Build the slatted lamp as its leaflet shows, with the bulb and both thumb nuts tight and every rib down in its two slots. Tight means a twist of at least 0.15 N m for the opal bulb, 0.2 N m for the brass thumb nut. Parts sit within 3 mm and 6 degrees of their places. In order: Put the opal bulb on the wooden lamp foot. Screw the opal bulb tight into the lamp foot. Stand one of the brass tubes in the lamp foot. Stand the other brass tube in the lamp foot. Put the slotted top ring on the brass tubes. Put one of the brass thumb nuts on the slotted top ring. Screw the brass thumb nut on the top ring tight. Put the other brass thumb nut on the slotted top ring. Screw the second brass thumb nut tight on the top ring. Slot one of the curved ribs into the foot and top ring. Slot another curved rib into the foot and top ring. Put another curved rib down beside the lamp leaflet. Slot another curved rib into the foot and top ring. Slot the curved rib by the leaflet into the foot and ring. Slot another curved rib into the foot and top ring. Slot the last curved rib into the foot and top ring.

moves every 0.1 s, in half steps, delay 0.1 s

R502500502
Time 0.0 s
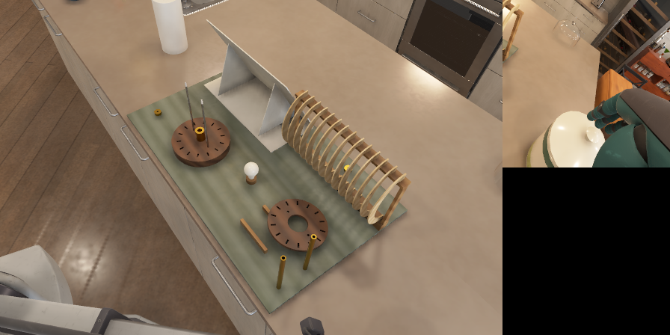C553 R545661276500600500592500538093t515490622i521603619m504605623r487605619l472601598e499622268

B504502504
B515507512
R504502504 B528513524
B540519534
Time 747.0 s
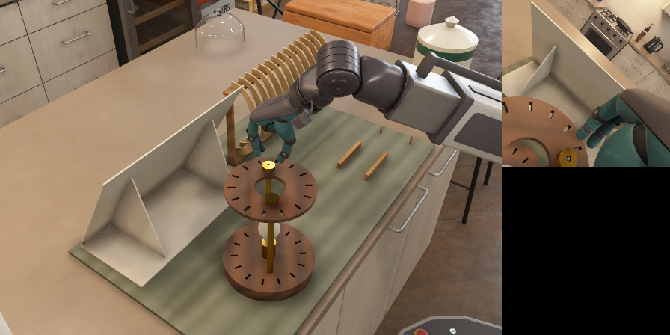C540 R506644436500600500415500553031t515525622i524571623m506571623r491531578l482532571e555604426

hold
hold
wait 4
R499502504
R499506504
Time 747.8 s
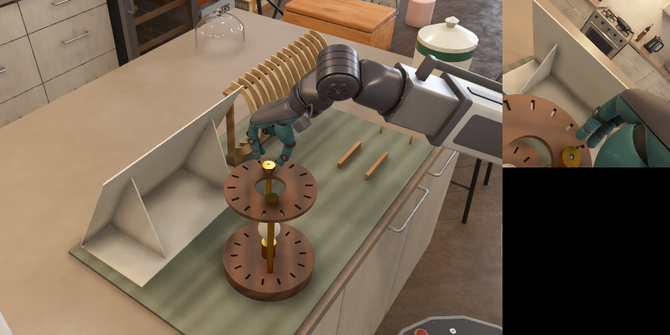C540 R506645436500600500415500553031t515525622i524571623m506571623r491531578l482532571e555604426

R497510501
R497512501
R497512503
R499512504
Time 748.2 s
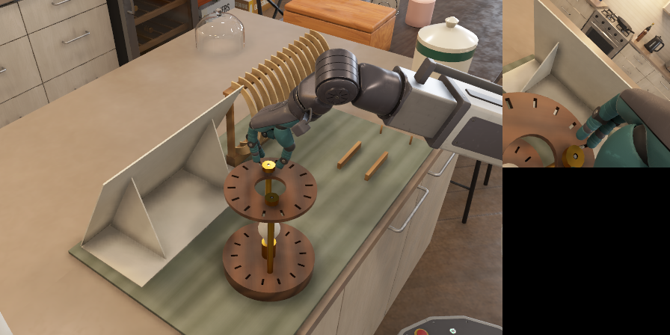C540 R506647436500600500415500553031t515525622i524571623m506571623r491531578l482532571e554606426

R499510504
R499510502
R497510501
R499508502
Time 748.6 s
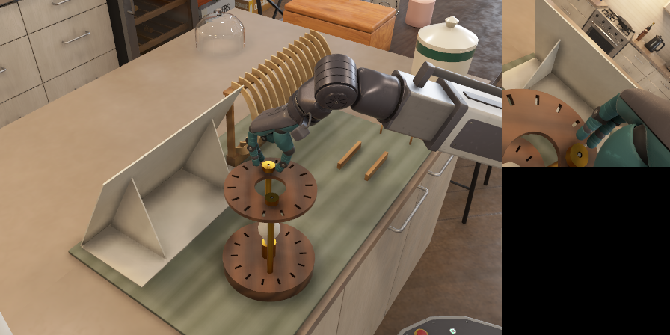C540 R506649436500600500415500553031t515525622i524571623m506571623r491531578l482532571e554608426

hold
R499500504
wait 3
Rt500504500i500497500m500497500
Rt500505500i500495500m500496500
Rm500496500
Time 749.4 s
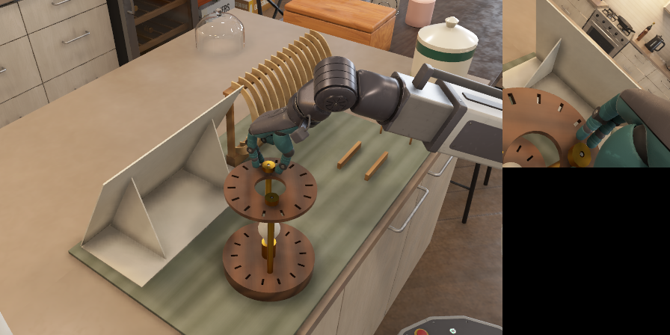C540 R506649436500600500415500553028t515526622i524569623m506569623r491531578l482532571e554608426

Rt500504500i500495500m500496500
Rt500504499i500498500m500499500r500500499
Rt502516494i499493498m500494497r500499497l501500497
Rt503525489i498489496m500489495r500499496l502499496
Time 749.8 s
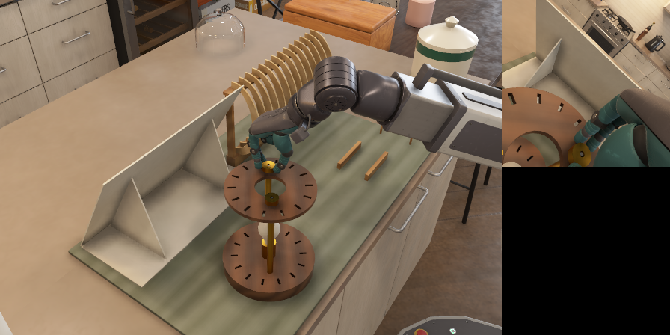C540 R506649436500600500415500553019t515530622i524564623m506565622r491531577l482532570e554608426

Rt502522491i498490497m500491496r500499496
Rt502522490i498490497m500491496r500499496l502499496
Rt503525489i498488497m499489496r500499496l501499496
Rr500499496l501499496
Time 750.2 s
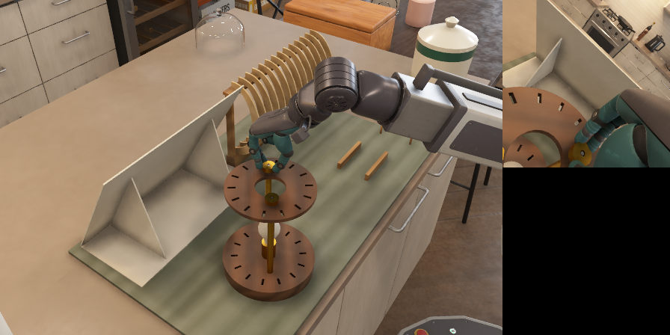C540 R506650436500600500415500553017t515532621i523564622m506564621r492530573l483531566e555608426

Rt503524489m499490496r500499496l501499496
Rt503522491i499489497m500492497r500499496l501500497
R499498504t502520492i499491497m500493497r500499496l501500497
R499496502499500502500t502518493i499492498m501494498r500499496
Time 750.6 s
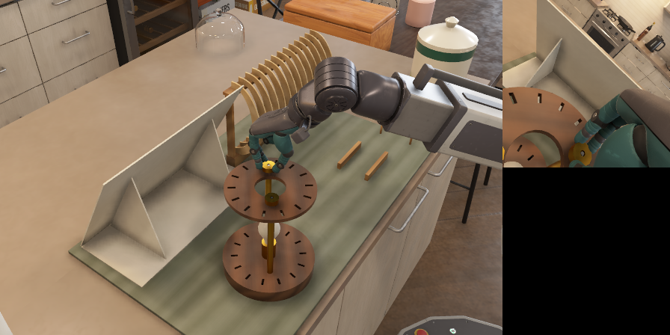C540 R506650436500600500415500553017t515532621i524564622m505563622r492528568l484530560e555608426

R502494501t502516494i499493498m501495498r500500496l500501498
R504492501501502503500t501515494
R506492502501504503500t501514495l500501499
R508492502501506503500t501513495r500501497l500501499
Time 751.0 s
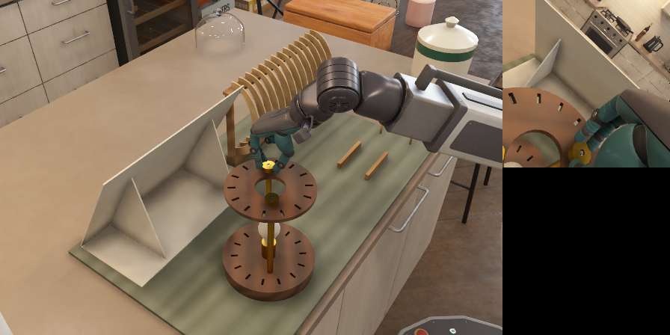C540 R507649435498600501416498554017t515533621i524565623m506566622r492528566l484531558e556608425

R508492507500508500500t501513495i498490498m499491497
R510494509500510500500t501514494i498489497m499490496
R511496510500510500500i497488497
R513496511500512500500
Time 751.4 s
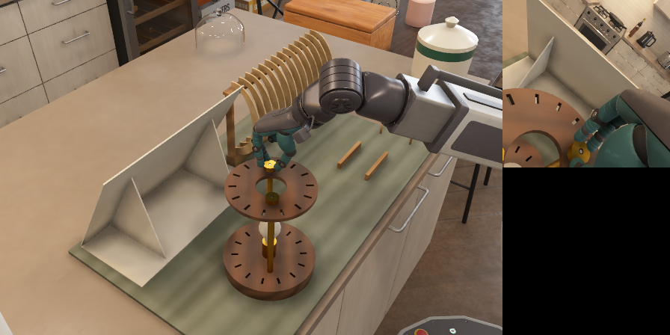C540 R508649436498600501419498559016t515534620i525566623m505565622r492529564l483531556e557608425

R513496511500512500500t502514495i497487497m500490496
R512496508500510500500t502515494i497486496
R512498508500510500500i497485496m500489495
R512498508500512500500t502514495
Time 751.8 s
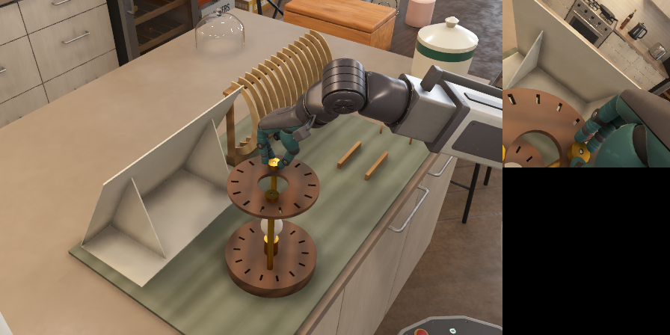C540 R510649438498600501424498565015t515535620i524566623m505565622r492529564l483531556e558608424

R514498509500512500500t502513495
R514500509501510498500t501511496m501491496
R510506508501508498500t501508496i499495498m501496498
Rm500497499
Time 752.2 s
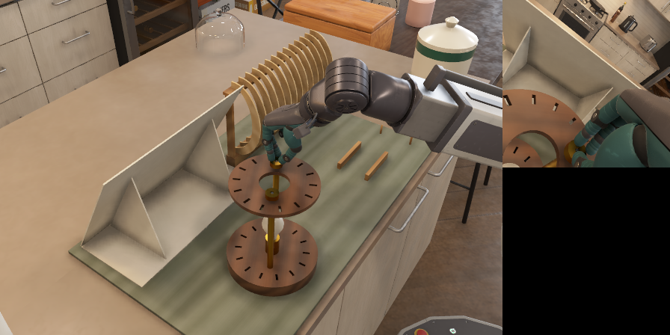C540 R511648439497600502429497570006t517541618i523562622m506562621r492529564l483531556e558608424

Rt500506497i499495499m500497499
Rt500504498i499495499m500497499
Rt500503499i499495499m500498499
R506506506499504497500t500499501i499496499m500499500
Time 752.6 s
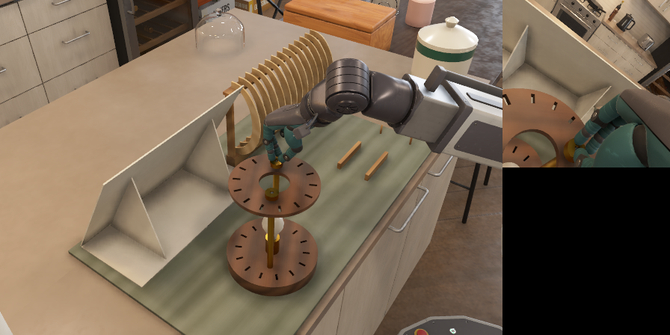C540 R512648439497600502429497570002t517545616i524563622m506561621r492529564l483531556e559608424

R510506508499508497500t498487506i500501501m500503503r499502514l499501514
R499500502500500500500t498487505
Rt498487505m500502502
Rt499495501r500501503
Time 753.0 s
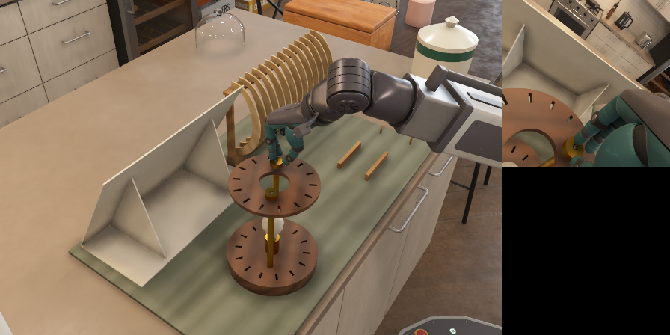C540 R512647439497600502430496571017t515532622i523563623m506564623r491531578l482532570e559608424

hold
hold
hold
R496500505497492497500t500497500i501504500m500503499
R492496504496480492500t500493500i501509500m500507499
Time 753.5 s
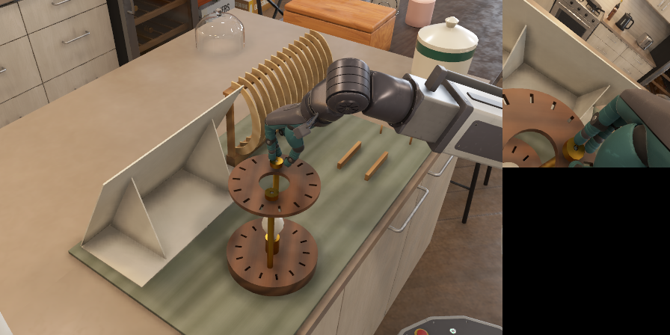C540 R512647439498600501427498568020t515530622i524564623m506565623r491531578l482532570e558607424

R490496505497474495500i501510500
R489500507499472497500i500509500m500504500
R492500506498472499500i499501500
R492500506500472500500i499498500
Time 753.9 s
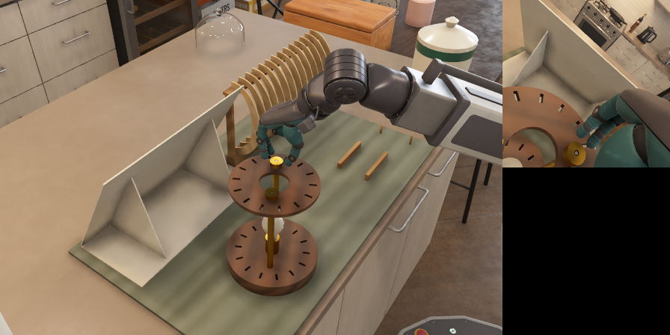C540 R510647439501600500416501554033t515525622i524574623m506571623r491531578l482532570e558606429

R494500504500476500500i500497500
R497500503500482500500i500498500
R499504504499490502500
R501508504
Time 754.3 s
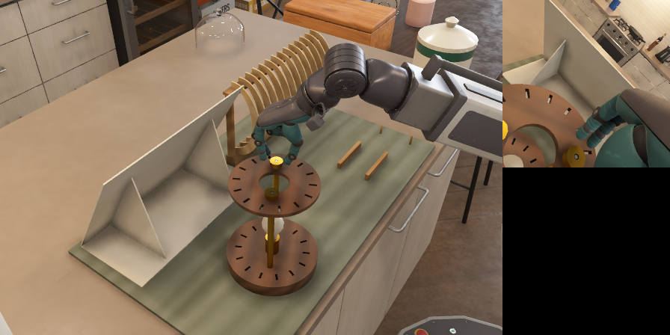C540 R509647439500600500409500542031t515524622i524571623m506571623r491531578l482532570e559607432

R501510503498500499500
R499510502
R499508504
R499506504
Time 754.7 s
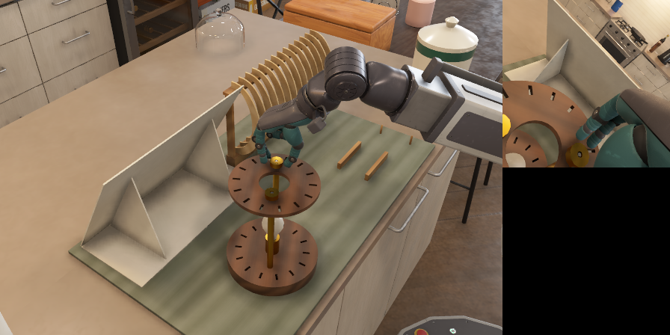C540 R510649439501600500409501542031t515524622i524570623m506571623r491531578l482532570e559608432

hold
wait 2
Rt500502500i500497500m500498500
Rt500505500i500495500m500496500
Ri500495500m500496500
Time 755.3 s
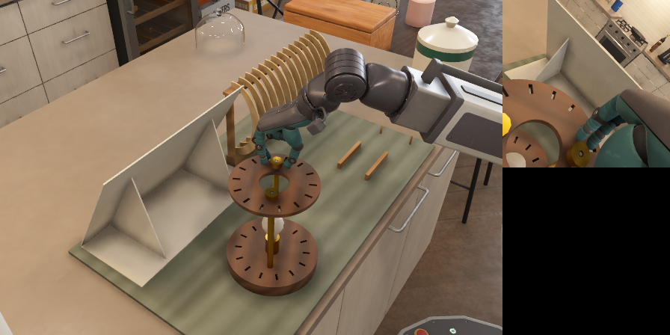C540 R510650439501600500409501542026t515527622i524567623m506568623r491531578l482532570e559608432

Rt500501500i500498500m500499500
Rt501506498i500497499m500498499r500500499
Rt501515495i499493498m500494498r500499496l501499497
Rt502522491i499489497m500490496l501499496
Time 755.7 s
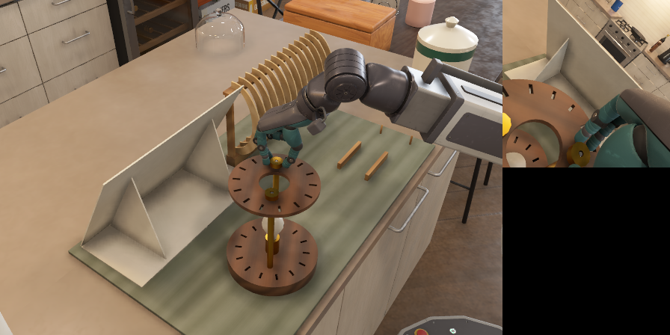C540 R510650439501600500409501542021t515529621i524564622m506565622r491531577l482532569e559608432

Rt503525490i498488497m500490496r500499496l502499496
Rt503523491r500499496l502499496
Rt503523491i498488497r500499496l501499496
Rt503521492i499489497m499493498r500499496l501499496
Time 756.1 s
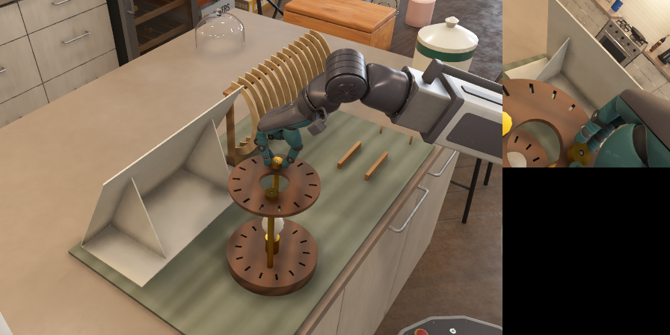C540 R510650439501600500409501542018t515530621i523563622m506563621r492529572l484530564e559609432

Rt503518494i499491498m499495499r500499496l501499496
Rt502515495i499493498m500497499r500499496l501500497
Rt502511497i499495499m500499500r500499496
R502500507500504500500t501508498i499497499m500500499r500499496l500501499
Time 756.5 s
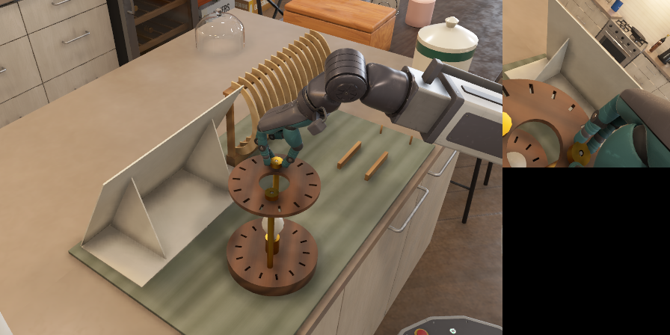C540 R510650439500600500409501542019t515529621i524563623m506563622r492528568l484530559e559608432

R506500508500508500500t501507498m500501500r500500496l500501499
R508500509500510500500t501506498l500501499
R509500511500510500500t500506498i499494499m500498500
R511498512500510500500t500509497i498490498m500496499r500501498
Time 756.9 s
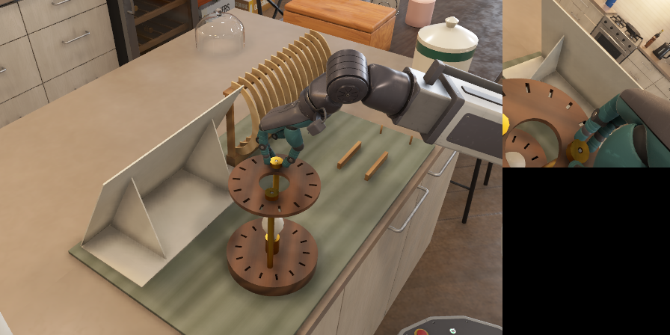C540 R511650440500600500412500547019t516532621i525567623m506564622r492528566l484531557e560609431

R513498511501510498500t501510497i498487498m500495499r500501497
R512498508501510498500t501506498i498486497m500497499
R513500506500510500500t501502500i498489498
R515500505500510500500t500497502i498490499m500501501l500500499
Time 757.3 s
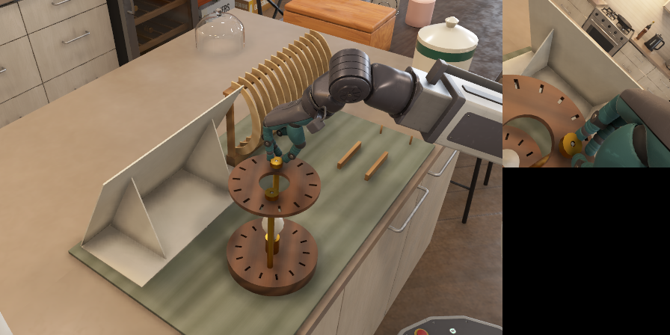C540 R513649442500600500416500554010t516538619i525567623m506560621r492529565l484531557e562608431

R515500505500510500500t500495502i498492498m500503501l500500501
R513502506499510497500t499492502i499496499m500505502r499501507l500500509
R513502506499510497500t499494502i499496499r499501508l499500509
R499498502500498500500i500496499
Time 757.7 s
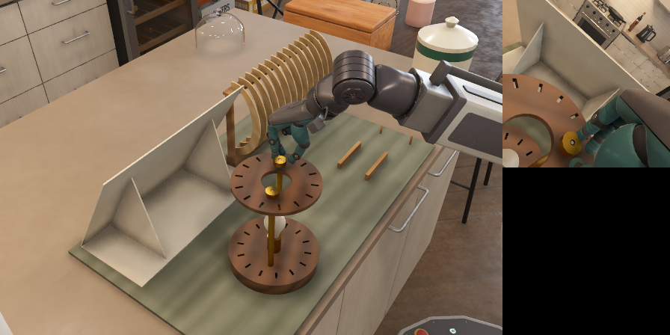C540 R515649443500600500420500560021t515531622i524569624m506564622r491530572l483531564e563609430

Ri500494499r500501503l500500503
Ri500494498r500501503l500501502
Ri499494498r500501503l500501502
Ri499494498r500501503l500501502
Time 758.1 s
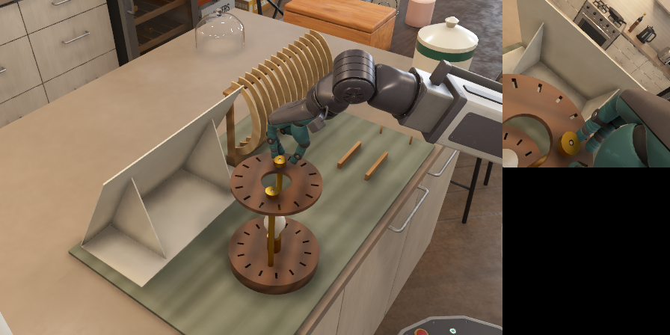C540 R514649443500600500419500558021t515530622i524568623m506565623r491531575l482531566e562608431

Rt500499500m500502500r500500503l500501505
R499492504
R500486506m500501500
R501476504i499494499
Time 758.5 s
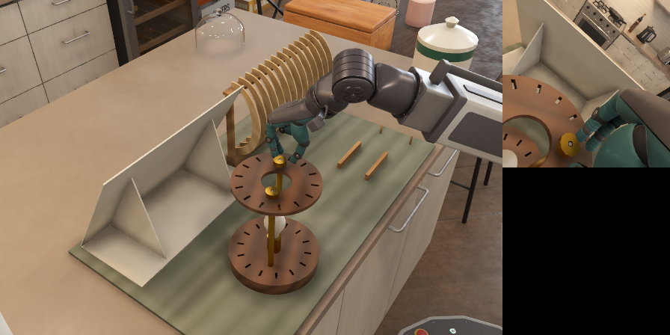C540 R514648443500600500418500558022t515529622i524565622m506566623r491531578l482532570e562607431

R500472500500496500500i500496500
R496478492500492500500i500501501
R491488482500488500500t500498499i501506501m500502500
R488492471500486500500t500494500i500510501m500506500
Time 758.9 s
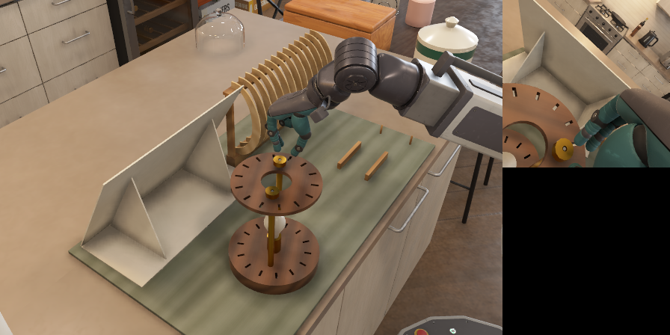C540 R514644441500600500416500554021t515529622i523564622m506566623r491531578l482532570e562604430

R488494460500484500500t500494500m500506500
R487496456498484499500i500505500
R485500457497486501500i500502500
R485500461497484501500
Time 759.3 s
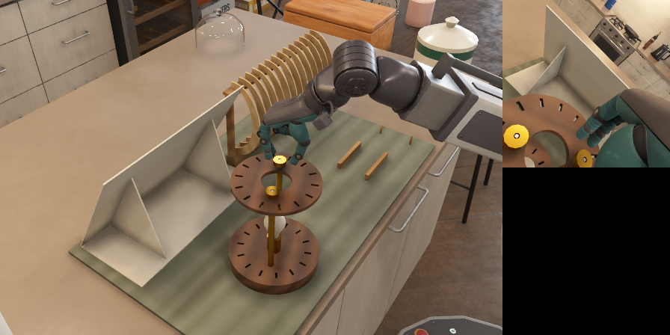C540 R511643432500600500410500544034t515523622i524572623m506572623r491531578l482532570e560603425

R487500464500482500500
R487502464500482500500
R487504464500482500500
R488506467498480499500
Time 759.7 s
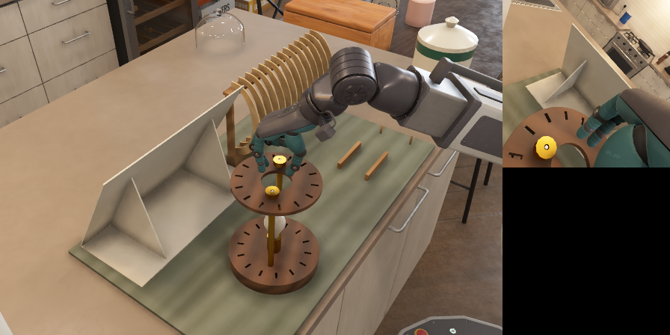C540 R508643423500600501405500532034t515523622i524572623m506572623r491531578l482532570e559603421

R489506469498480499500
R491506476498484499500
R493504483500490500500
hold
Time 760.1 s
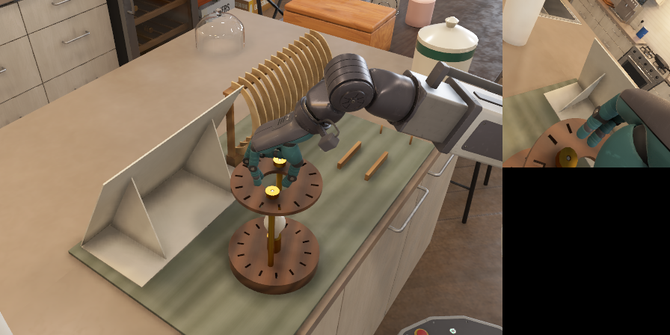C540 R507644418500600500402500521034t515523622i524572623m506572623r491531578l482532570e557604419

hold
R499500504497500501500
hold
hold
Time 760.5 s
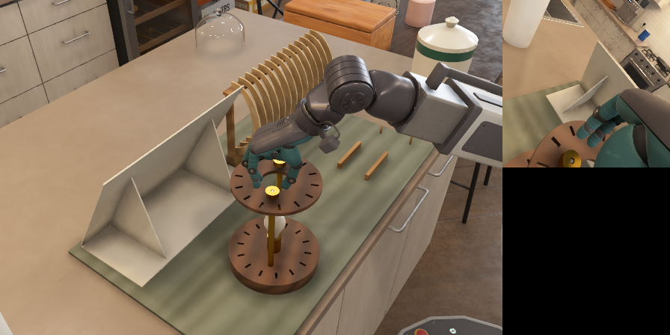C540 R506644417500600500402500521034t515523622i524572623m506572623r491531578l482532570e557604419

hold
Rt500496500i499505500m500497499
Rt500486502i497515500m499488495
Rt500476502i496525498m499474481
Rt500473500i493525496m500470471
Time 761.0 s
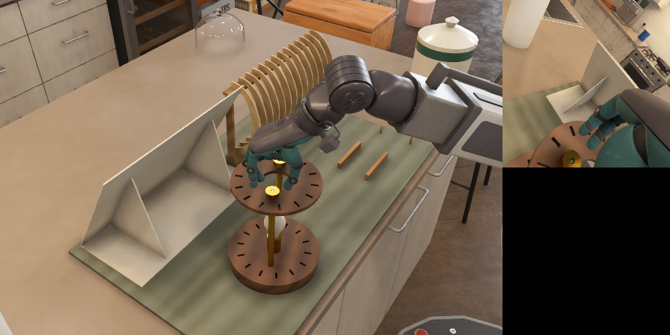C540 R506644417500600500402500521047t515511624i521587623m505559617r491531578l482532570e557604419

Rt501479498i495517496m501477472
hold
Ri499503499m501496491
hold
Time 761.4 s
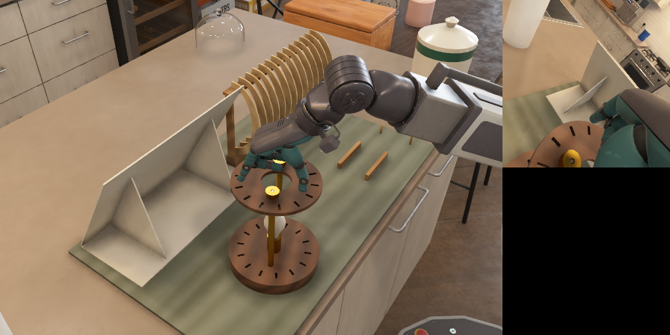C540 R506644417500600500402500521065t515490622i516603619m506537589r491531578l482532570e557604419

Rt499502500i499498501
R499502502t499506500i499495502
R499504502t500509500i500492502
R499504504t500510500i500491503
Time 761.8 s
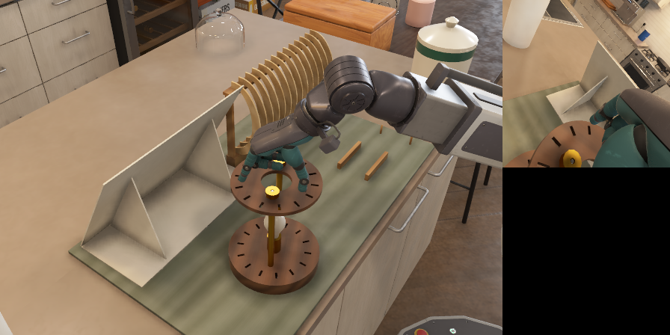C540 R506645417500600500402500521057t515495622i515599620m507536587r491531578l482532570e557604419

R499504504t500511500i500490502
R499504504t500511500
R499506504t500511500i500492501
R499506504t500509500i500492501
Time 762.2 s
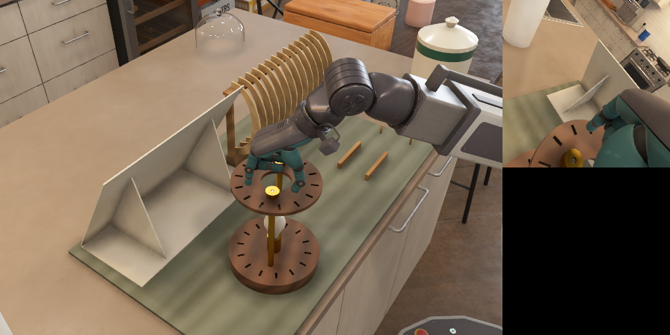C540 R506646417500600500402500521039t515508622i515588622m507536587r491531578l482532570e557605419

R499504502t500507500i500490501
R499504502t500505500i500489501
Rt500504500i500489500
R499504504t500504500i500491500
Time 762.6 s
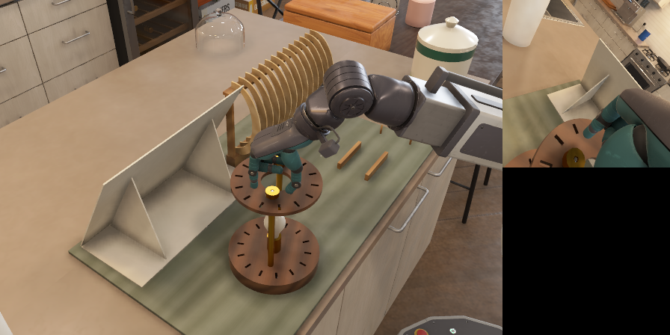C540 R506647417500600500402500521023t515516622i515574623m507536587r491531578l482532570e557606419

R499506504t500506500
Rt500507500
Rt500500499i500494499
Rt501514496i502482496m500499497r500499497l501500498
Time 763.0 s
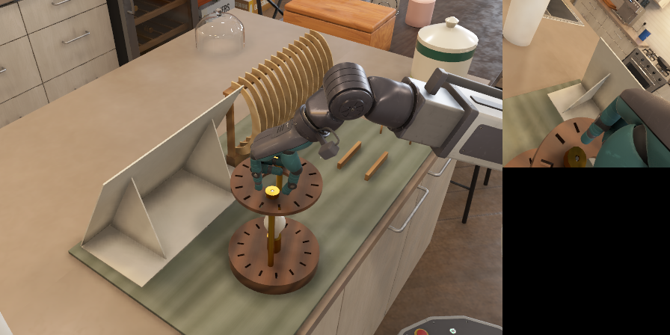C540 R506647417500600500402500521015t515521622i515567623m507536587r491531578l482532570e557607419

Rt500502500i500501500m499500500r500501500l500500501
Rt500503500i500501500r500500499l500500501
Rt501509498i501495499m500499498r500500497l500500498
Rt500499501i499505501m500500501r499500500l500501501
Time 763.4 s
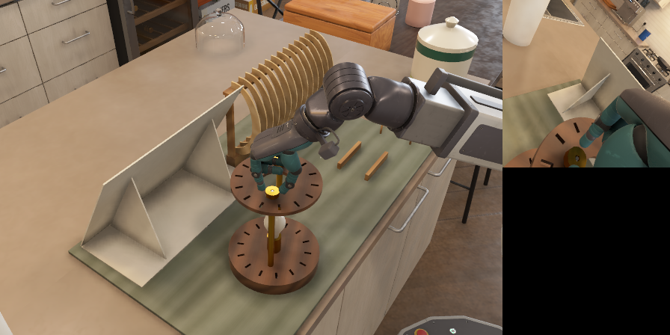C540 R506647417500600500402500521007t515528621i516563622m506536586r491531577l482532570e557607419

Rr500500501
Rm500501502l500500502
hold
R501500503t500498500i500502500
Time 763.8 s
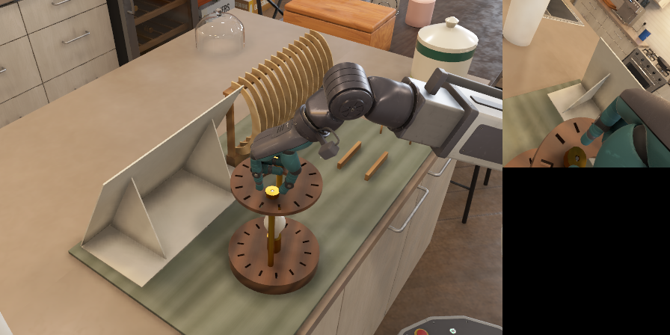C540 R506647417500600500402500521012t515526622i515569623m506536587r491531578l482532571e557607419

R503500503
hold
hold
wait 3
R499504504
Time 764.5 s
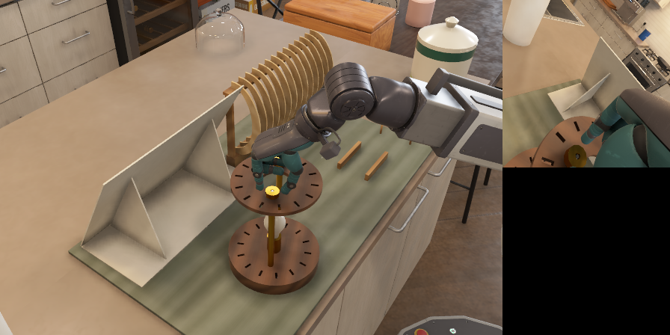C540 R507647417500600500402500521014t515525622i515570623m506536587r491531578l482532571e558607419

R499508502
R499508502
R499508504
R499506504
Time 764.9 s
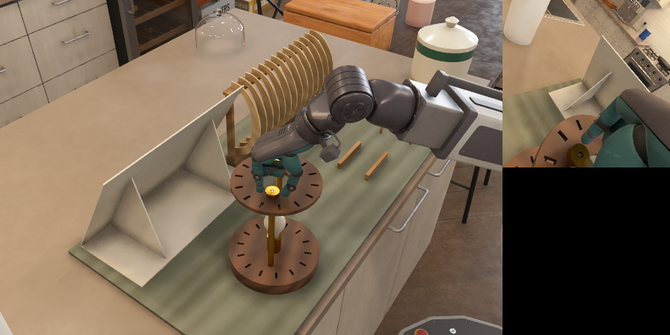C540 R507649417500600500402500521014t515525622i515570623m506536587r491531578l482532571e558608419

R499506502
hold
hold
hold
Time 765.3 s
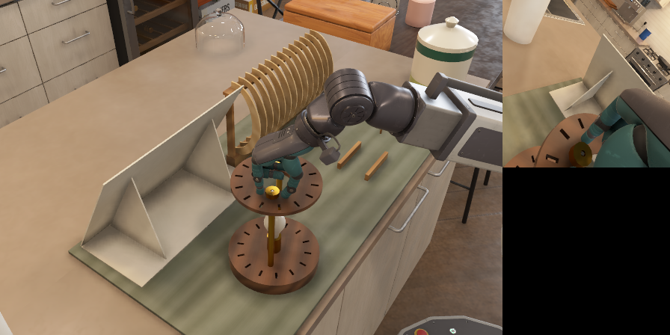C540 R507650417500600500402500521014t515525622i515570623m506536587r491531578l482532571e558609419

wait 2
Rt500504500i500493499
Rt500506500i501492499
hold
Rt500505500i500502500
Rt500503499i500499500m500500499r500500499
Rt501510496i501491498m500499496r500499496l501500497
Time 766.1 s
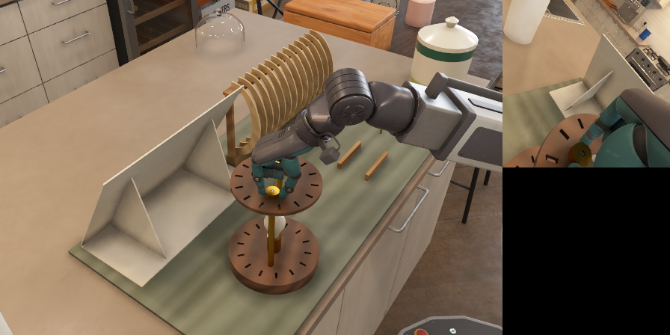C540 R507650417500600500402500521007t515530622i515567623m506536587r491531578l482532570e558609419

Rt501516494i502483497m500498496l502499496
Rt502517494i503483496m500498496r500499496
Rt502517494m501498496r500499496l502499496
Rt502519494i502483496m501498496r500499496l501499496
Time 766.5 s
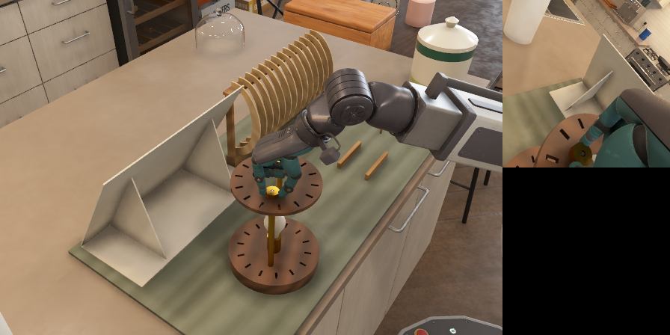C540 R507650417500600500402500521004t515530622i516564623m506534582r492530574l483531566e558609419

Rm500499496r500499496l501499496
Rm500499496r500499496l501499496
Rt503519493m500499496r500499496l501500497
Rm500499496r500499496l501500497
Rt503519493m500499496r500499496
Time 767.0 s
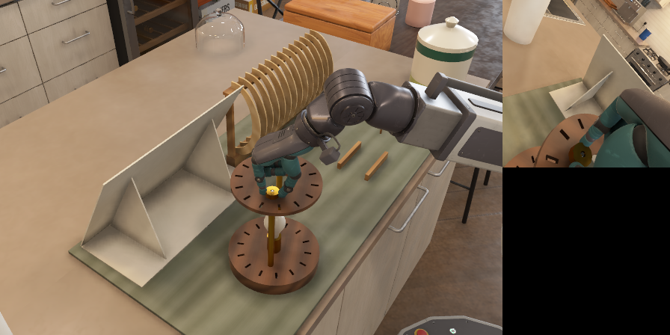C540 R507650417500600500402500521003t515530622i515564622m507532575r492528568l484530559e558609419

Rm500499496r500500496l500501498
hold
Rm500500497r500500497
hold
Rm500501498r500500497
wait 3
Rt501510497i501490498m500500502r500500502l500500502
Rt500496500i500504501m500500504r500500504l500500503
Rt498495500i501504501m500501505r500501504l500500504
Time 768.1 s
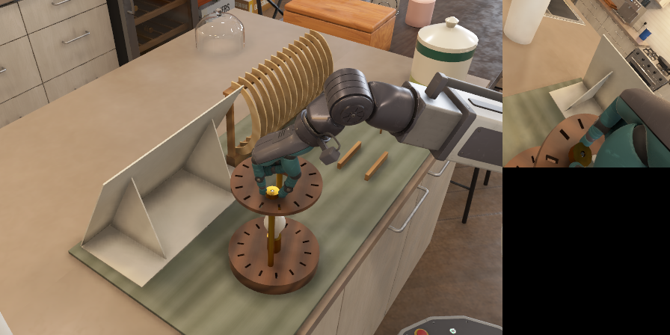C540 R507650417500600500402500521004t515529622i515565623m507533572r492528567l483531558e558609419

Rt493497500i506503501m500501504r500501504
Rt488502500i512498500m500501503r500501503l500500503
Rt486507500i514494499m500501503r500500503
Rt490508500i509493499l500501502
